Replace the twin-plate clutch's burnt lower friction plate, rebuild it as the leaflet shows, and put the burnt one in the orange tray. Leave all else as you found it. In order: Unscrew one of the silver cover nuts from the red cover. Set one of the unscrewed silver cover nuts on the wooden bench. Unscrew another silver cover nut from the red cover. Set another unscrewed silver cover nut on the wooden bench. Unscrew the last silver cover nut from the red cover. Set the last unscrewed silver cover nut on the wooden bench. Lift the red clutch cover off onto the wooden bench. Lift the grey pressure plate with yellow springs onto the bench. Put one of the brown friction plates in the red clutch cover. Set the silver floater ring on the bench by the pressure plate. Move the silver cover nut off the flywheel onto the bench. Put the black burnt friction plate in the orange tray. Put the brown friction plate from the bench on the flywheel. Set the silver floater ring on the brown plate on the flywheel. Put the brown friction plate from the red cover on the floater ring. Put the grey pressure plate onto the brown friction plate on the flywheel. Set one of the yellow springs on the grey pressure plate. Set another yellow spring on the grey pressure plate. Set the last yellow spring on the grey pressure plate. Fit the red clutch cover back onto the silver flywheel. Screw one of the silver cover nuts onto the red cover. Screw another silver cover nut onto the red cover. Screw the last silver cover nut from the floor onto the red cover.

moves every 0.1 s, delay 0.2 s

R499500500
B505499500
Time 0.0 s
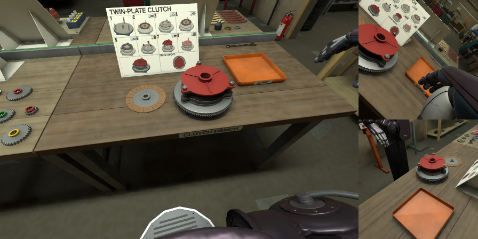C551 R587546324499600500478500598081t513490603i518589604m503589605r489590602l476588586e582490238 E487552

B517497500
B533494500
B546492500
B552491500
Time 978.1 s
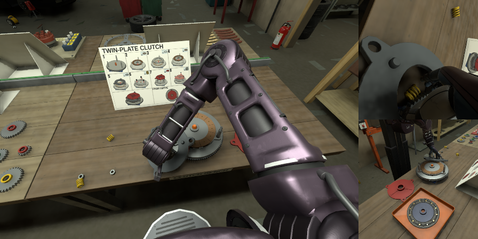C551 R488633317558578524426538555061t523523604i518596601m503597604r489595600l468604571e521543322 E487552

hold
hold
hold
hold
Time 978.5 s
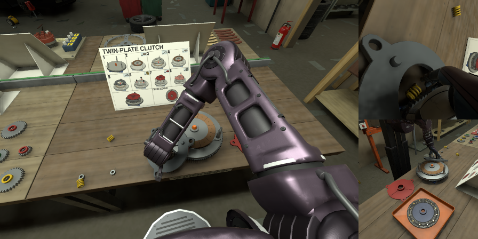C551 R489634317558578524426538555061t523523604i518596601m503597604r489595600l468604571e521544322 E487552

R500501500500500501500
hold
R500501499
hold
R500500499501499500500
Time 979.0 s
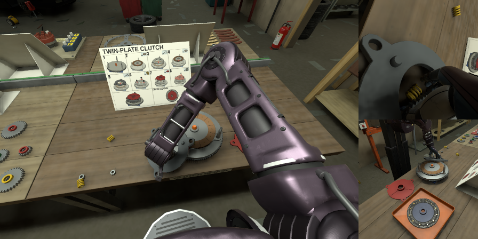C551 R489635318557578524425537555061t523523604i518596601m503597604r489595600l468604571e522544322 E487552

hold
R499500499500500500500
Rt502485500i502509494m500514494r498514493
Rt502473500i502507496m500519491r497518490
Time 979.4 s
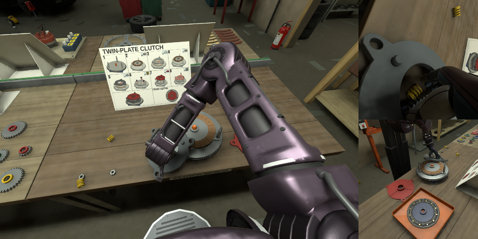C551 R489635318557578525425537555061t523523604i518596601m503597604r489595600l468604571e522544322 E487552

Rt503471499i502507495m500518490r497517489
Rt511466496i502507495m501518489r496516488
Rt517463492i501507495m501518489r494516487
Rt517458487i501507495m500518488r491516487
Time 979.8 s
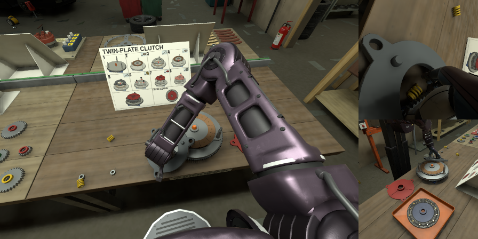C551 R489635318557578525425537555073t523518606i520601598m504604602r489603598l468604571e522544322 E487552

Rt521458483i501507495m498518488r488515487
Rt525458480i501507495m496518488r485515487
Rt527457478i500507494m494518488
Rt523457478i500506494m493518488r485515488
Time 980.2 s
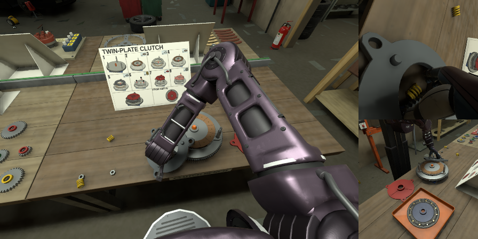C551 R489634318557578525425537554081t526513607i521609593m505606603r490602598l468604571e522544322 E487552

Rt522457478i501506494m492517487r485515488
hold
hold
R499499498t502461488i502506494m501518487r497514489
